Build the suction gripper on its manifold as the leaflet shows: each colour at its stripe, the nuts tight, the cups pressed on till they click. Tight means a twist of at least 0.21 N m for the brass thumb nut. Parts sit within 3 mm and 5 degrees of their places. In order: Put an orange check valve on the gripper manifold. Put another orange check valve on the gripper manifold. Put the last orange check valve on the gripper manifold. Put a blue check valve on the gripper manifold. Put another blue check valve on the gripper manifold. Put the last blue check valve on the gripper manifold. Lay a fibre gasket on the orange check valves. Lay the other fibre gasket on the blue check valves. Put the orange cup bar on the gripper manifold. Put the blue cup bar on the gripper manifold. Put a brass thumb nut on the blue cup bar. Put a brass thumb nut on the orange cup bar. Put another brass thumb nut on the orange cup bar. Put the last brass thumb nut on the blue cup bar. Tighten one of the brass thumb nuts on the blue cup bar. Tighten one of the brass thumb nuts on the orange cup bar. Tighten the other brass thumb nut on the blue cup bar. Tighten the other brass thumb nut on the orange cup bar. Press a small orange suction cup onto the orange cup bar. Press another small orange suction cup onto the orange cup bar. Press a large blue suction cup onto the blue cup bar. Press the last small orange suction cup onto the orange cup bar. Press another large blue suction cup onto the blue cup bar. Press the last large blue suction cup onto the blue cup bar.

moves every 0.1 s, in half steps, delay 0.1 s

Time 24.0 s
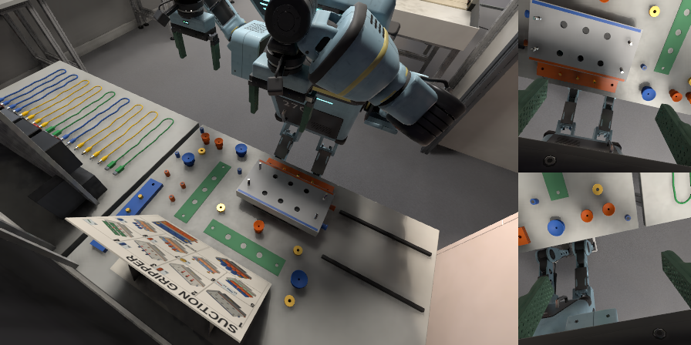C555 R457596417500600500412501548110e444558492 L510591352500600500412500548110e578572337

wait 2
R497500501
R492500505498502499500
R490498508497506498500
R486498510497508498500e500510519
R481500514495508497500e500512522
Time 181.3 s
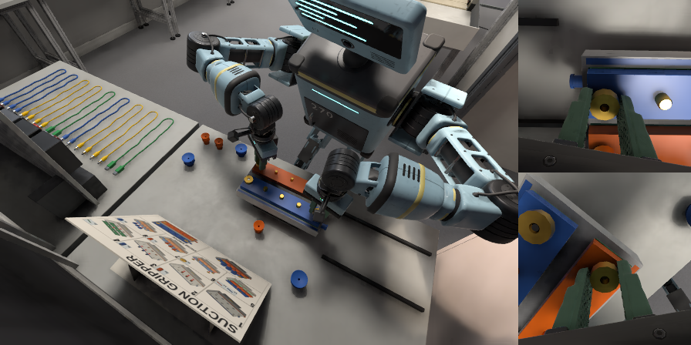C555 R503654368500600500473500596026e458595430 L544655324500600500433500574026e617600300

R502500501497610501500e505480503 L500500500500610500500
R502500501497602501500 L500500500501602498500
R503500499497562501500 L500500500500564500500
R503500499497522501500
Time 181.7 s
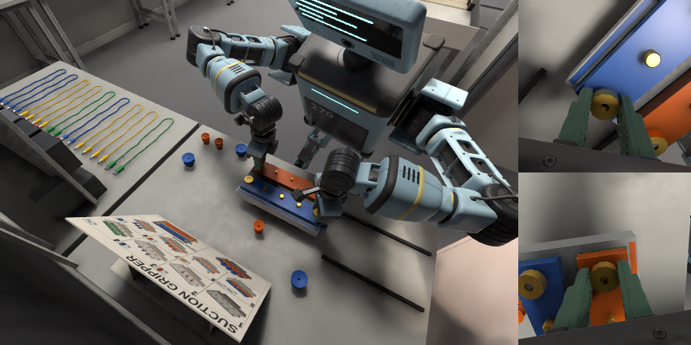C555 R503654368500600501551499586026e459591430 L544655324500600500507500600026e617603299

hold
L500500500500500500500
R502500501500498500514 L500500500500500500515
R503500499500500500509 L500500500500500500510
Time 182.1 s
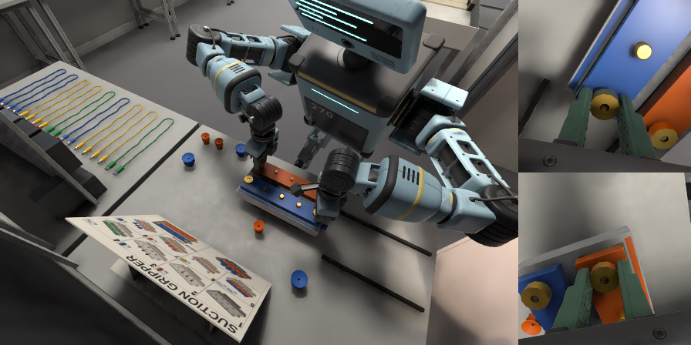C555 R503654368500600500560500580026e459591430 L544655324500600500517500599026e617603299

R501500498499492502500 L500500500500494500500
R498500499499454502500 L500500500500456500500e501490503
R499500502500412500500 L500500500500414500500
R500500500501394498500 L500500500500394500500
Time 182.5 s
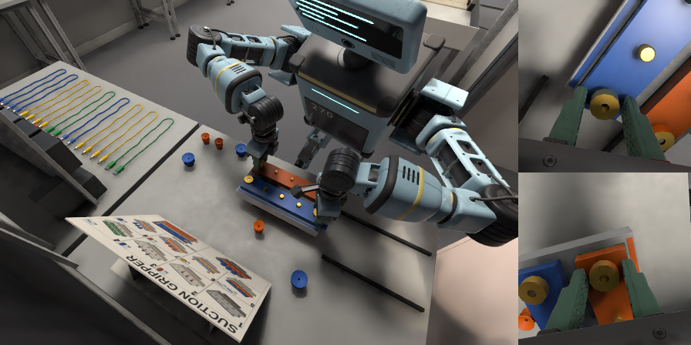C555 R503654367499600500539500592035e459593430 L544655324500600500494500600036e617602299

R500500500503392499500e496514499 L500500500500392500500e502490501
R500500500503390499500 L500500500500392500500
R500500500502390501500 L500500500500390500500e503484502
R500500500500392500500 L500500500500390500500
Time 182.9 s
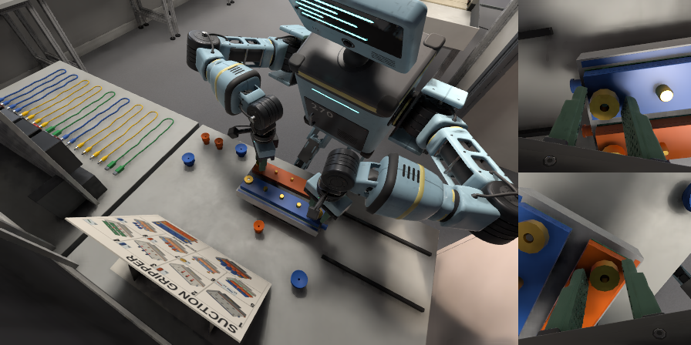C555 R503654368500600500468500595035e458596430 L544655324500600500430500571036e617600299

R500500500501392498500e499512497 L500498500500392500500
R500500500503390499500 L502500501500392500500
R501500498502390501500 L500500500500392500500e501488503
R501500498502390501500 L500500500500392500500
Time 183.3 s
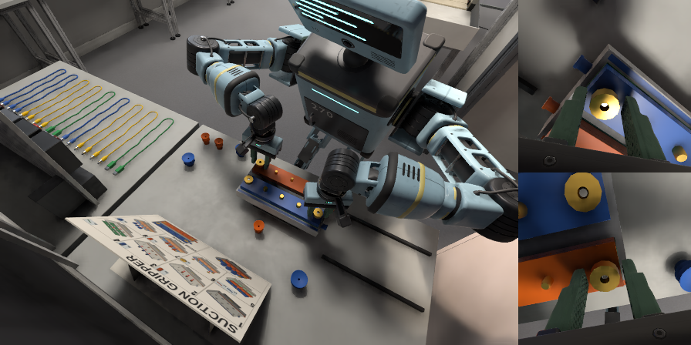C555 R503654368500600500409500540035e457599429 L544655324500600500400500497036e617598300

R500500500502390501500e499510497 L500500500500390500500
R500500500503390499500 L500500500500390500500
R500500500503392499500e498508499 L500500500500392500500e499482504
R500502500502392501500 L500500500500392500500
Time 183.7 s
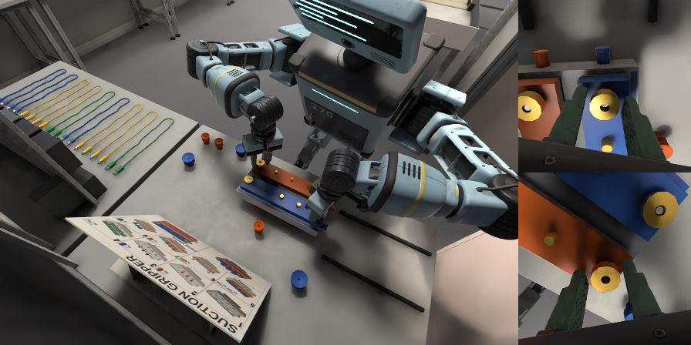C555 R503654368500600500413500450035e457602429 L544655324500600500443500418036e618595301

R500500500500390500500 L500498500498392499500
R502500501501390498500e497512501 L500500500498390499500
R500500500502392501500 L500500500500390500500e499486504
R500500500502390501500 L502500501500392500500
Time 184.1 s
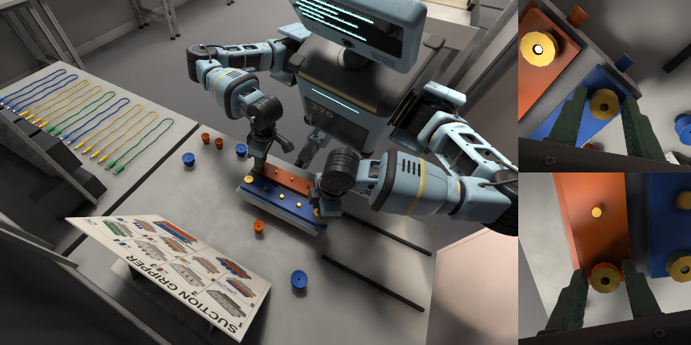C555 R503655368500600500478500402035e457604429 L544655324500600500522500403036e618592301

R501498498502390501500 L499498502500392500500
R500502500503392499500 L499504502500392500500e498482506
R500500500501390498500 L498500499498392499500
R500500500500390500500e501504498 L500498500498392499500
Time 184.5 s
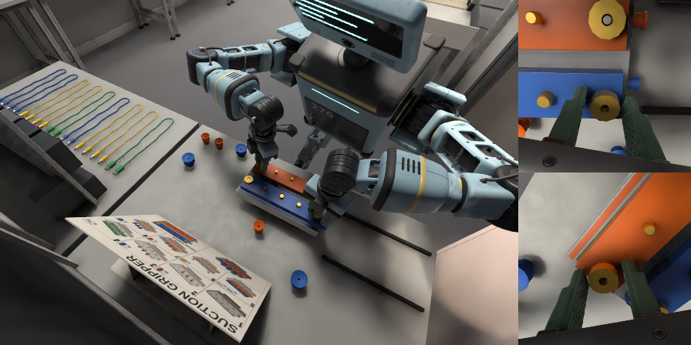C555 R503654367500600500548500412035e457606428 L544655324500600500581500441036e617589302

R500500500502392501500 L500500500500390500500
R500500500502392501500 L501500498500390500500
R500500500502390501500 L500500500500392500500e499478509
R500500500500390500500 L499500502500392500500
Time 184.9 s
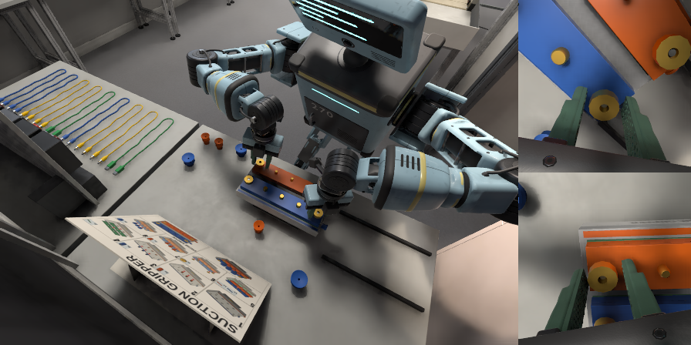C555 R503655368500600500599500487035e457609428 L544655324500600500595500530036e617585304

R500500500501398498481e500504500 L500500500500398500480
R500500500503436499500 L501500498500436500500
R503500499500484500500 L500500500500484500500
R503500499500542500500 L500500500500542500500
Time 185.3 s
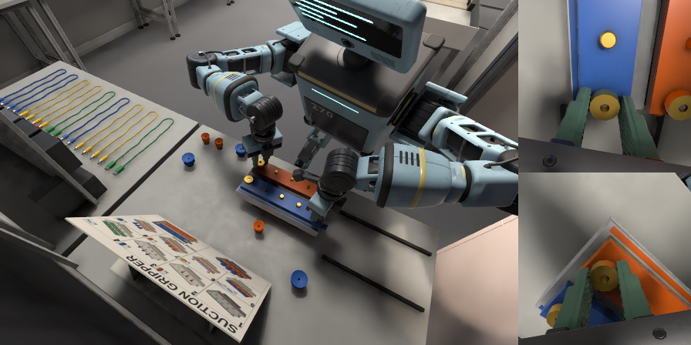C555 R503654368500600500590500544025e457609428 L544655324500600500563500577026e617582305

R503500499500588500500 L500500500500588500500
R503500499497608501500e500492500 L500500500500608500500
R503500499497612501500 L500500500500610500500e502516494
R503500499497612501500 L500500500500608500500
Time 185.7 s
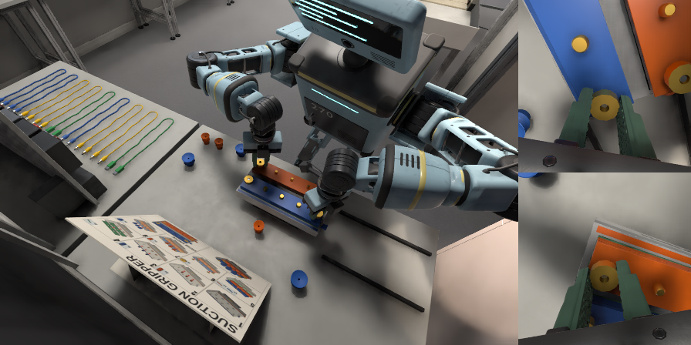C555 R503654368500600500598500483025e457608428 L544655324500600500597500524025e617586303

R503500499497612501500 L500500500500610500500
R503500499497612501500e502488501 L500500500500610500500e501512496
R504500501497612501500 L500500500500610500500
R504500501497612501500 L500500500500610500500
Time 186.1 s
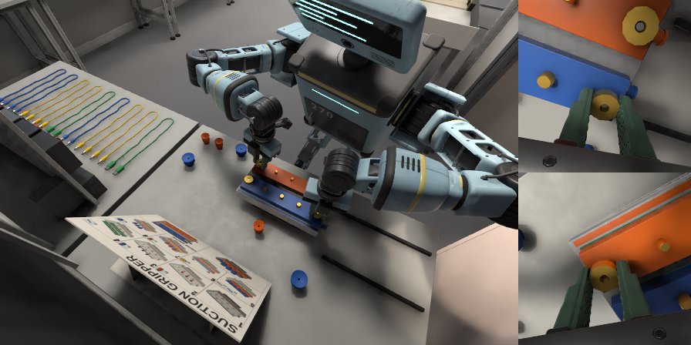C555 R503654368500600501562501422025e457607428 L544655324500600500589500454025e617589302

R504500501497610501500e503486499 L500500500500608500500
R503500499497610501500 L500500500500608500500
R503500499496612499500 L500500500500610500500
R504500498496612499500e501490503 L500500500500610500500e499514497
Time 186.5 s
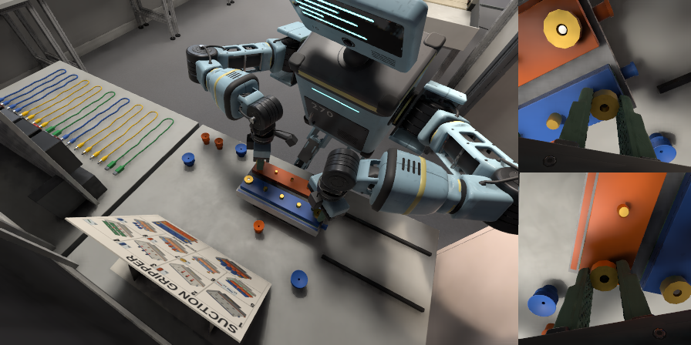C555 R503655368499600501485501401025e457604428 L544655324500600500526500404025e618592301

R504500498496612499500 L500500500500610500500
R504500498496612499500 L499500502500610500500e497512498
R503500499497612501500e499486502 L499500502501610498500
R503500499496612502500 L499500502501610498500
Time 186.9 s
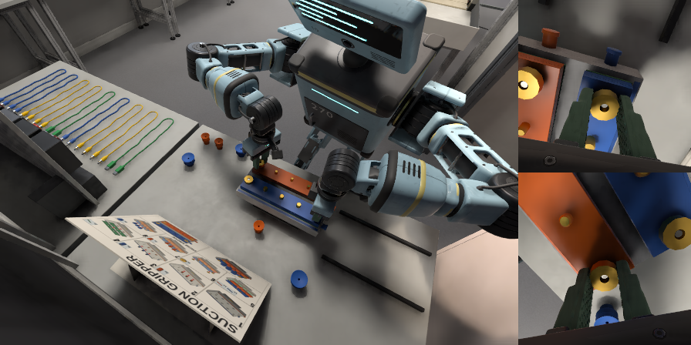C555 R503655368500600501417501445025e457603429 L544655324500600500446499416025e618595301

R503500499496612502500e502484501 L499500502502608501500e498508499
R501500498496612502500 L499500502502608501500
R501500498496612502500e506482499 L499500502501610498500
R501500498497612501500 L501500503501610498500e499512497
